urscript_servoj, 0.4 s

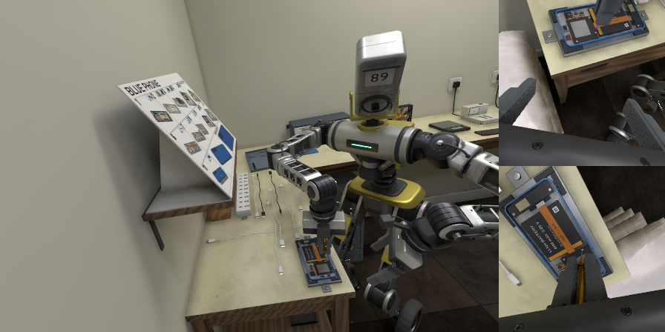R joints 91 -3 -87 69 -90 93 -145, 455 81 67, 0 0 -100, -60 80 0, 9. L joints 45 72 -43 120 97 -65 -27, 411 206 67, 24 -57 -79, -92 -39 0, 110. Torso joints 323. Base. Camera 899 425 612, -51 -75 -41, -77 62 -17
servoj([1.5843, -0.0564, -1.5244, 1.1970, -1.5755, 1.6186, -2.5268]) # right
rq_move(234) # right
servoj([0.7800, 1.2482, -0.7559, 2.0937, 1.6882, -1.1276, -0.4777]) # left
rq_move(0) # left
set_torso([0.323])
set_base([0.000, 0.000, 0.0000])

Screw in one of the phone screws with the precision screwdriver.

servoj([1.5789, -0.0586, -1.5306, 1.1961, -1.5784, 1.6114, -2.8238]) # right
rq_move(255) # right
set_base([0.000, 0.000, -0.0001])
